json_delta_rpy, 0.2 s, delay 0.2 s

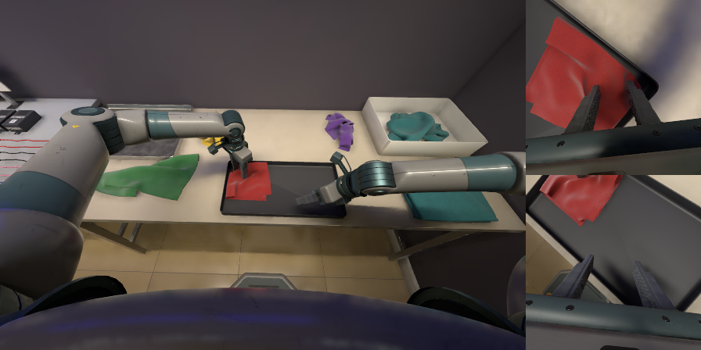R 445 -149 81, 25 42 -87, 53 -81 -24, 70. L 593 114 19, 0 0 -100, 71 71 0, 48. Base. Camera 127 1 679, 57 2 -82, 3 -100 0

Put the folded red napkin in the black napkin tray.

{"left": {"position": {"x": -3.1, "y": -2.4, "z": 1.0}, "rotation": {"roll": 0.1, "pitch": -0.1, "yaw": 0.1}, "grip": 0.51}}
